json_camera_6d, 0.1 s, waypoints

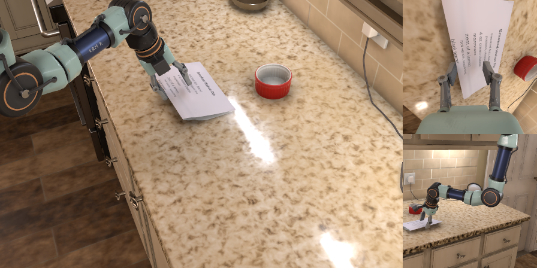R -65 -116 1157, 36 55 75, 85 -53 -2, 56. Base. Camera 771, -4 -70 -71
{"arm": {"position": [-0.065, -0.116, 1.157], "rotation": [-0.384, -0.648, 0.658, 0.849, -0.527, -0.023], "gripper": 0.056}, "base": [0.000, 0.000, 0.000]}

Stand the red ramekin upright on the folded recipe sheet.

{"arm": {"position": [-0.084, -0.129, 1.132], "rotation": [-0.381, -0.646, 0.661, 0.856, -0.517, -0.012], "gripper": 0.036}, "base": [0.000, -0.001, 0.000]}
